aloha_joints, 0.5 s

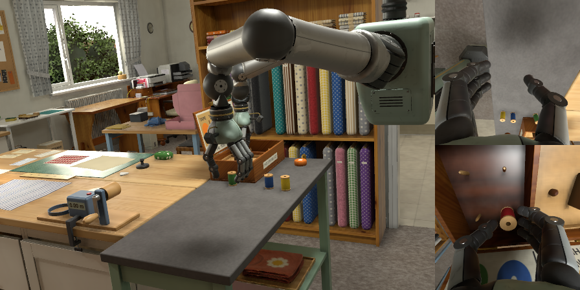R joints 100 23 -126 57 -65 26 37, 674 -272 81, 0 4 -100, 0 100 4, 36, tips 0 -27 145, 23 25 147, 0 27 147, -23 25 146. L joints 127 66 -125 121 -83 12 -41, 427 360 177, -2 0 -100, 100 -5 -2, 59, tips 0 39 145, 23 -37 147, 0 -38 147, -23 -38 147. Torso joints 802. Base. Camera -98 1359 526, 47 -85 -23, -88 -46 -10
[2.214, 1.151, -2.184, 2.119, -1.441, 0.214, -0.715, 0.47, 0.000, 0.039, 0.145, 0.023, -0.037, 0.147, 0.000, -0.038, 0.147, -0.023, -0.038, 0.147, 1.739, 0.406, -2.194, 0.999, -1.143, 0.455, 0.647, 0.29, 0.000, -0.027, 0.145, 0.023, 0.025, 0.147, 0.000, 0.027, 0.147, -0.023, 0.025, 0.146, 0.802, 0.000, 0.000, 0.000]

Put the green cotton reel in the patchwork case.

[2.215, 1.152, -2.184, 2.120, -1.442, 0.213, -0.716, 0.48, 0.000, 0.039, 0.145, 0.023, -0.038, 0.147, 0.000, -0.038, 0.147, -0.023, -0.038, 0.147, 1.800, 0.412, -2.183, 1.038, -1.191, 0.469, 0.687, 0.32, 0.000, -0.031, 0.145, 0.023, 0.029, 0.147, 0.000, 0.029, 0.147, -0.023, 0.029, 0.146, 0.802, 0.000, 0.000, 0.000]
